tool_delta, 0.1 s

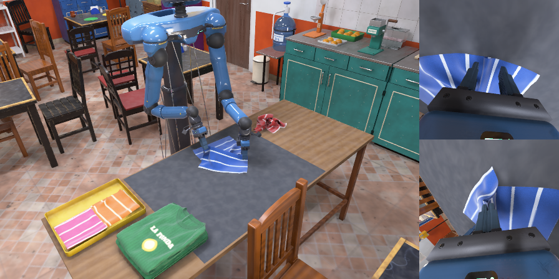R -63 1088 1534, 31 85 -42, -51 52 68, 3. L 168 1148 1530, 0 100 0, 4 0 -100, 46. Base. Camera 1981, -2 56 83, 100 3 0

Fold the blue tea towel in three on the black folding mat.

R500500500500500500499 L500501505500500500500 B500500500
